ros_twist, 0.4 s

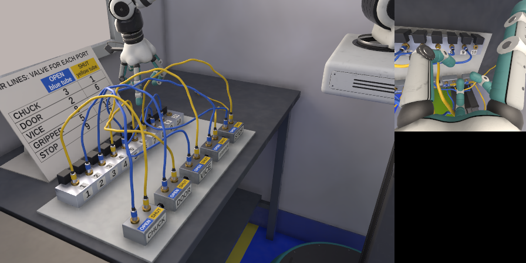R 681 206 1053, -4 -24 -97, -73 -65 19, 41, tips 0 -29 133, 110 -36 132, 16 23 133, -17 23 133, -113 -37 129. Base. Camera 51 1040 1442, 42 -77 -47, -88 -47 -1

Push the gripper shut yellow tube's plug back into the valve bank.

twist: {linear: {x: 0.004, y: -0.021, z: 0.027}, angular: {x: -0.10, y: 0.00, z: 0.04}}
gripper: {position: 0.036}
thumb: {thumb_x: 0.000, thumb_y: 0.010, thumb_z: 0.000}
index: {index_x: 0.000, index_y: 0.000, index_z: 0.000}
middle: {middle_x: -0.005, middle_y: -0.008, middle_z: 0.000}
ring: {ring_x: 0.005, ring_y: -0.008, ring_z: 0.000}
little: {little_x: 0.000, little_y: 0.000, little_z: 0.000}
cmd_vel: {linear: {x: 0.000, y: 0.000}, angular: {z: 0.000}}
